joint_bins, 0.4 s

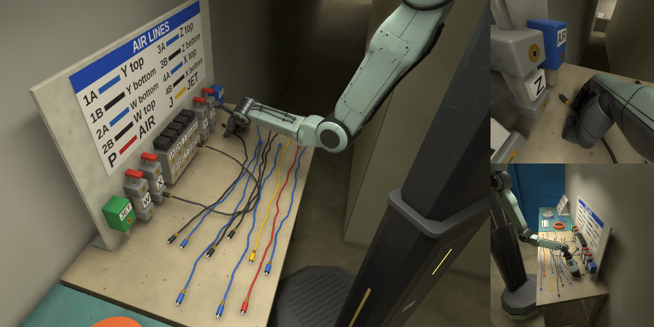R joints -21 10 75 -31 -54 92, 664 147 -2, 33 32 -89, 65 -76 -4, 10, tips 22 35 129, 23 77 130, 8 53 90, -14 49 80. Torso joints 794. Base. Camera -316 602 762, 66 -36 -66, -48 -88 0

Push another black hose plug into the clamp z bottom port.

128 129 126 128 129 128 18 128 130 128 128 125 128 128 128 128 128 128 128 128 128 128 128
